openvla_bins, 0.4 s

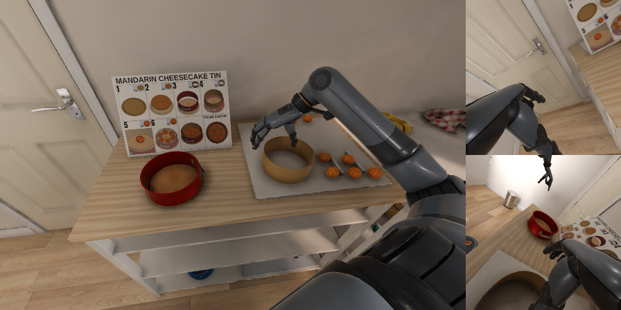R 134 -35 604, 0 73 68, -100 0 0, 96, tips 17 -17 120, 29 110 121, 6 111 122, -18 111 119. L -578 135 386, 0 73 68, 47 60 -64, 66, tips 17 11 123, 28 -100 125, 6 -44 75, -13 -40 67. Base. Head -28 43. Camera 516, 0 -73 -68

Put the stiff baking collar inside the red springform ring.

173 127 137 129 155 153 255 128 128 128 128 128 128 128 128 128 128 128 128 128 128 128 128 128 128 177 128 128 128 128 128 128 128 128 128 128 128 128 128 128 128 128 128
